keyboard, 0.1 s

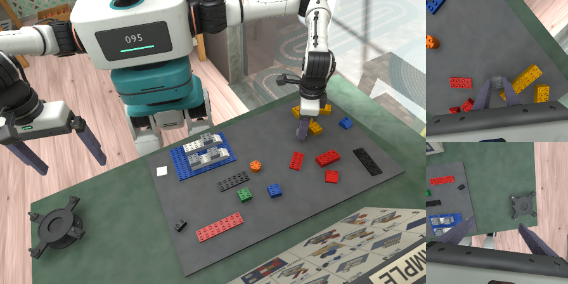R -379 481 356, 0 100 0, -99 0 -13, 128. L 218 689 581, 0 100 0, 22 0 98, 31. Base. Camera 718, -8 77 63, 99 10 0

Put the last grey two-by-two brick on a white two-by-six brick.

L> a10 r10 s1 q1 x30
